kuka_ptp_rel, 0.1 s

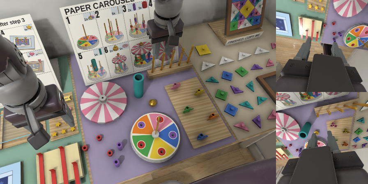R joints -10 53 24 62 0 41 10, 546 -101 992, -1 0 -100, 0 -100 0, 32. L joints 10 24 28 112 1 15 -12, 373 244 1040, 0 -1 -100, 0 -100 1, 62. Torso joints 880. Base. Camera 149 109 1469, 49 -16 -86, -31 -95 0

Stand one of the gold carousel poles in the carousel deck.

R: PTP_REL {A1 -0.10, A2 4.18, A3 -2.04, A4 -4.04, A5 -0.01, A6 1.88, A7 0.11}
L: PTP_REL {A1 1.26, A2 0.97, A3 0.12, A4 -0.89, A5 0.01, A6 -0.22, A7 -1.27}
